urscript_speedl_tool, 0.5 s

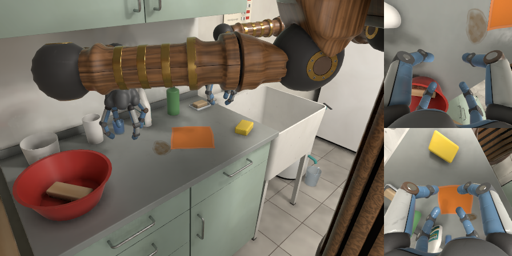R 128 484 1134, 0 100 0, -70 0 -71, 70, tips 0 -45 179, 45 0 179, 0 45 179, -45 0 179. L -249 513 894, 0 100 0, 76 0 66, 100, tips 0 60 179, 59 0 179, 0 -60 179, -59 0 179. Camera 664, 0 49 87, 100 -1 0

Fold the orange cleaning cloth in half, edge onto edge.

speedl(in_tool([0.021, 0.030, 0.119, 0.00, 0.00, -0.03]), a=5) # right
rq_move(164) # right
set_thumb([0.000, 0.000, 0.000]) # right
set_index([0.000, 0.000, 0.000]) # right
set_middle([0.000, 0.000, 0.000]) # right
set_ring([0.000, 0.000, 0.000]) # right
speedl(in_tool([0.044, 0.204, 0.051, 0.00, 0.00, -0.13]), a=5) # left
rq_move(125) # left
set_thumb([0.000, 0.000, 0.000]) # left
set_index([0.000, 0.000, 0.000]) # left
set_middle([0.000, 0.000, 0.000]) # left
set_ring([0.000, 0.000, 0.000]) # left
